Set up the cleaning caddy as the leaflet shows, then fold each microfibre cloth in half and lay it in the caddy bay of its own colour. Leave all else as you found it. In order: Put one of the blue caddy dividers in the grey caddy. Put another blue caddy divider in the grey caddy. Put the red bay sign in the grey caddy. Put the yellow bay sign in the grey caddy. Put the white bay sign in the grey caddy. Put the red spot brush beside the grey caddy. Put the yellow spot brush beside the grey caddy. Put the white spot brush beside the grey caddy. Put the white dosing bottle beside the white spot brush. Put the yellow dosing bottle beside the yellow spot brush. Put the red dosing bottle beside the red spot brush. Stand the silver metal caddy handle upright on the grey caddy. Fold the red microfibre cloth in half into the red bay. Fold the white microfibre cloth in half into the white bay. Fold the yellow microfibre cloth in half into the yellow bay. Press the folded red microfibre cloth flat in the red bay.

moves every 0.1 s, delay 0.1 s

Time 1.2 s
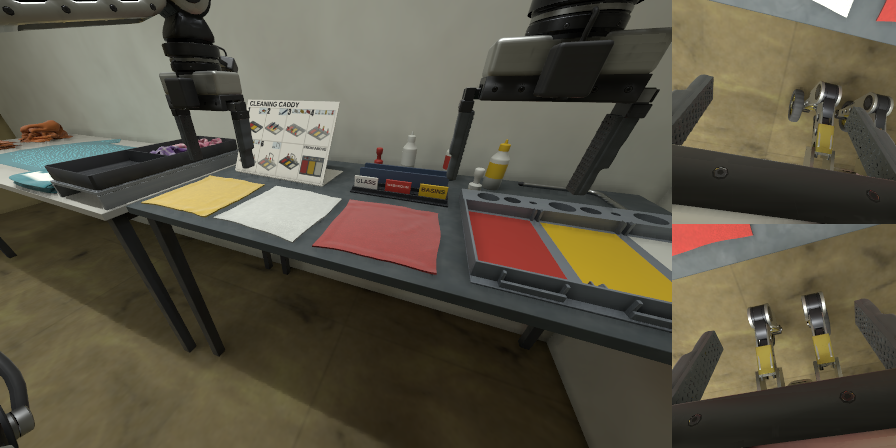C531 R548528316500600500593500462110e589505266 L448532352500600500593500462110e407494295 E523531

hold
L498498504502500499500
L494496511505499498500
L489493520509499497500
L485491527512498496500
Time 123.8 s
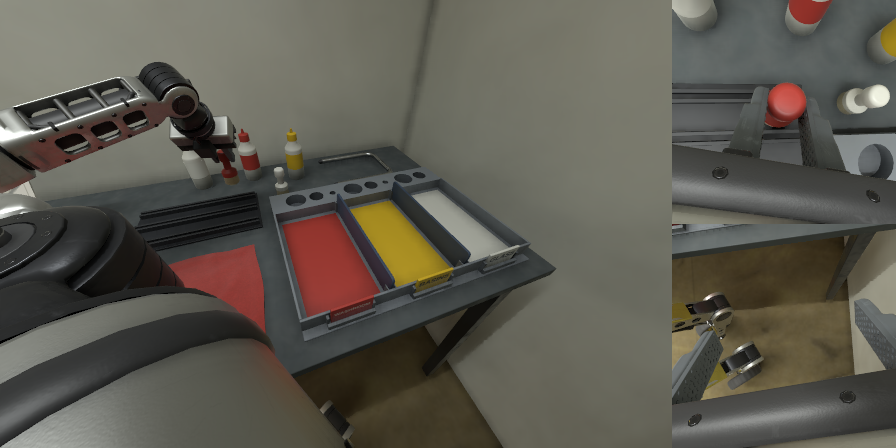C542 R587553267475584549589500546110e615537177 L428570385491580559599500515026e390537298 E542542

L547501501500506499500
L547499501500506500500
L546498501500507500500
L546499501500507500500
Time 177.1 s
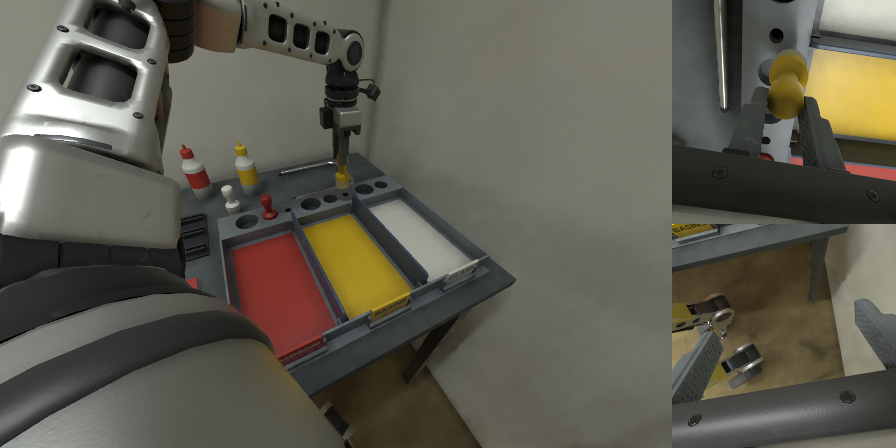C542 R587553268475584549589500546110e615537177 L501570384499600502534503406026e448501335 E542542

L484514502
L490516501501500501500
L495514501
L499510500
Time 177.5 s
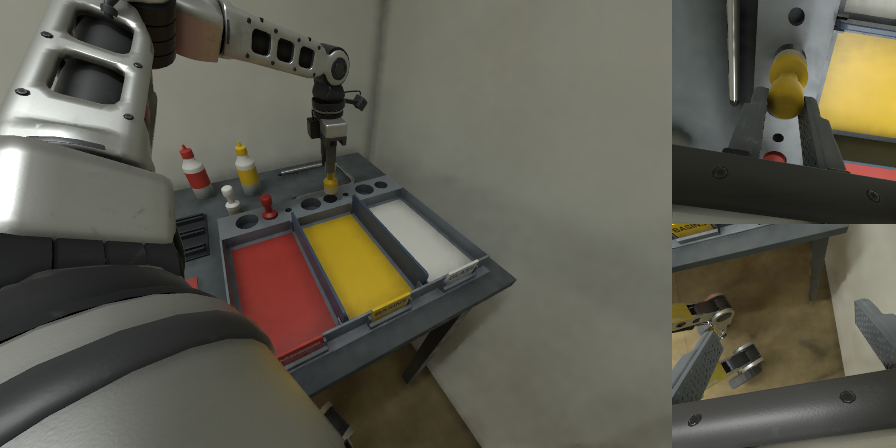C542 R587553268475584549589500546110e615537177 L493577384496600506534507406026e443503334 E542542

hold
hold
hold
L500501500
L501502499
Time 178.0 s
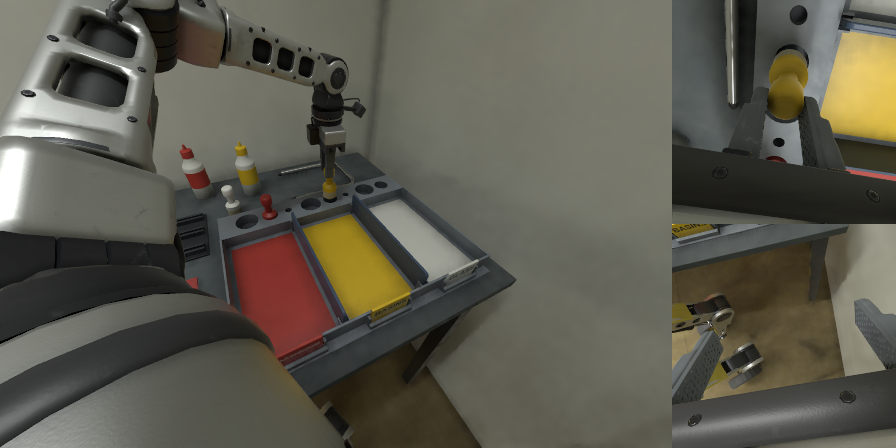C542 R587553268475584549589500546110e615537177 L492579384496600506534507406026e443504335 E542542

L501503499
L501503500
L500504500
L500505500
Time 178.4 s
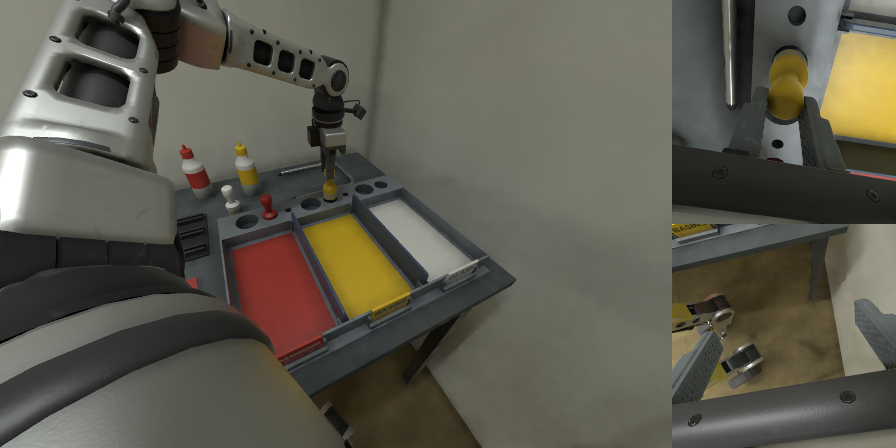C542 R587553268475584549589500546110e615537177 L493580384496600506534507406026e443504335 E542542

L500506499
L500505499
L500505500
L499505500
